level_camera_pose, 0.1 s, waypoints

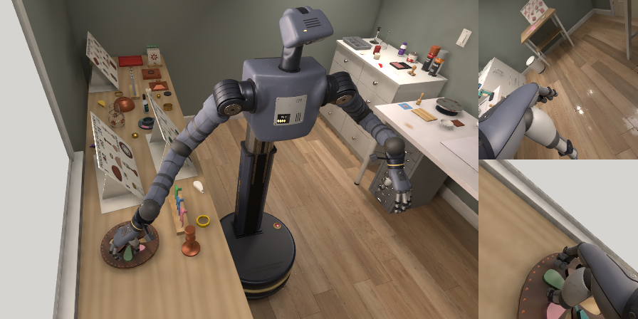R -345 1090 682, 0 100 -4, -93 -1 -36, 44, tips 14 18 124, 23 76 125, 7 77 125, -10 40 66, -21 39 59. L 678 918 871, 0 100 0, -29 0 96, 96, tips 15 12 123, 21 -106 124, 4 -106 125, -13 -107 122, -28 -104 102. Base. Camera 1890, 5 65 76, 100 -7 0
R414773420500600496407499464044t500500500i500500500m500500500r500500500l500500500 L670729468500600500471500596096t500500500i500500500m500500500r500500500l500500500 B500500500

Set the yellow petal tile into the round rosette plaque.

R414768420500600496407499464046t500499500m500501500l501500500 L670730468
